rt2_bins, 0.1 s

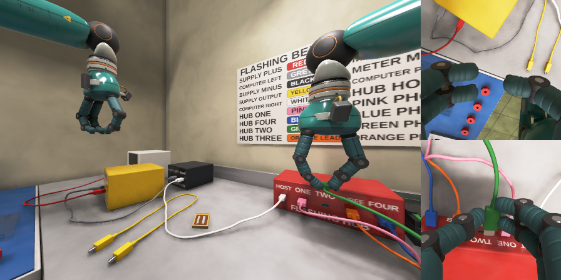R 508 34 111, -1 3 -100, -19 98 3, 9, tips 0 -13 145, 12 12 146, -12 14 147. L 296 475 202, 0 0 -100, 30 -95 0, 22, tips 0 20 130, 12 -19 130, -12 -19 130. Base. Head 36 0. Camera 171 53 187, 81 59 0, 59 -81 0

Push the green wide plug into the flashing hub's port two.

0 131 128 121 128 128 128 255 128 128 128 128 128 128 128 128 128 128 128 128 128 128 128 210 128 128 128 128 128 128 128 128 128 128 128 128 128 128
